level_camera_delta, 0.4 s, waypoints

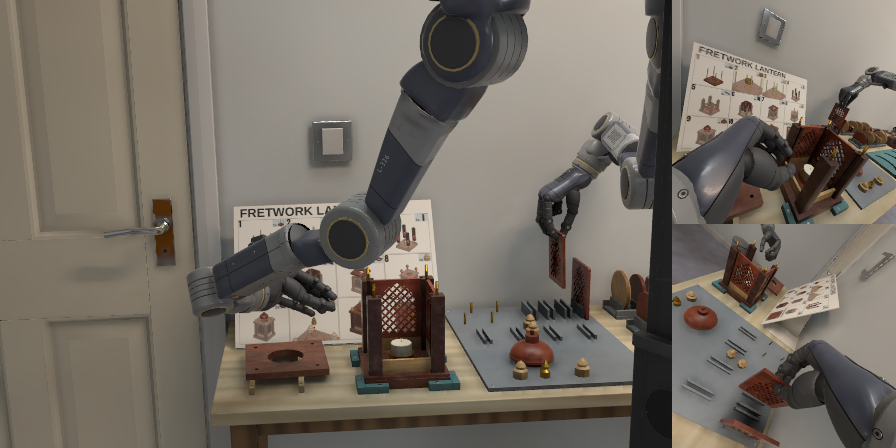R 456 394 1668, 0 100 1, -100 0 -6, 1, tips 15 40 124, 23 55 125, 7 55 126, -10 40 59, -21 40 53. L -26 435 1368, 86 49 13, 2 22 -98, 11, tips 15 -34 124, 21 -60 126, 4 -60 125, -12 -60 122, -28 -62 109. Base. Camera 581, -1 21 98, 100 3 0

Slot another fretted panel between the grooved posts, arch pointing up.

R422462449499500500499t502520492i499491496m499489495r500501498l500501498 L500500499500500500499t500500500i500499500m500500500r500500500l500500500 B500500500
